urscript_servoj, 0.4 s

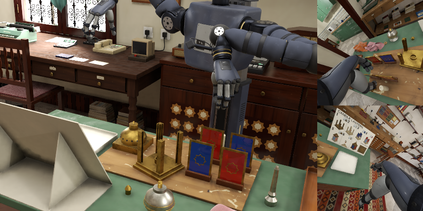R joints -13 136 28 121 102 -51 56, 473 -243 1155, 0 0 -100, 100 0 0, 96, tips 15 -12 123, 21 106 124, 4 106 125, -13 107 122, -28 104 102. L joints 86 62 -79 133 60 -114 112, 432 296 1018, 0 0 -100, -63 -78 0, 36, tips 15 -22 124, 24 -72 125, 6 -73 125, -10 -40 66, -21 -39 59. Torso joints 678. Base. Camera 1367 899 1433, -68 -63 -37, -69 72 4
servoj([-0.2279, 2.3683, 0.4861, 2.1067, 1.7796, -0.8822, 0.9860]) # right
rq_move(0) # right
set_thumb([0.015, -0.012, 0.123]) # right
set_index([0.021, 0.106, 0.124]) # right
set_middle([0.004, 0.106, 0.125]) # right
set_ring([-0.013, 0.107, 0.122]) # right
set_little([-0.028, 0.104, 0.102]) # right
servoj([1.4989, 1.0836, -1.3772, 2.3162, 1.0426, -1.9947, 1.9632]) # left
rq_move(159) # left
set_thumb([0.015, -0.022, 0.124]) # left
set_index([0.024, -0.072, 0.125]) # left
set_middle([0.006, -0.073, 0.125]) # left
set_ring([-0.010, -0.040, 0.066]) # left
set_little([-0.021, -0.039, 0.059]) # left
set_torso([0.678])
set_base([0.000, 0.000, 0.0000])

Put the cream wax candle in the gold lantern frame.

servoj([-0.2273, 2.3704, 0.4841, 2.1057, 1.7816, -0.8799, 0.9846]) # right
servoj([1.6811, 1.0288, -1.7116, 2.3154, 1.1711, -2.0073, 2.4053]) # left
rq_move(147) # left
set_thumb([0.015, -0.019, 0.125]) # left
set_index([0.024, -0.074, 0.126]) # left
set_middle([0.006, -0.075, 0.126]) # left
set_ring([-0.010, -0.041, 0.066]) # left
set_base([0.000, 0.000, 0.0001])
